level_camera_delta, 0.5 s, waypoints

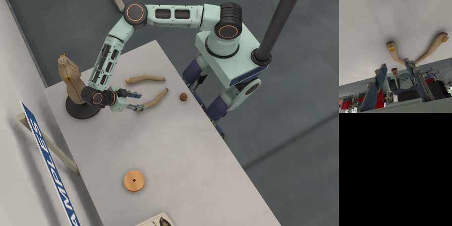R -117 1261 643, 59 75 30, -46 1 89, 55. Base. Camera 1344, 1 91 42, 100 -1 0

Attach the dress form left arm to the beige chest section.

R489527496512500477500 B500500500
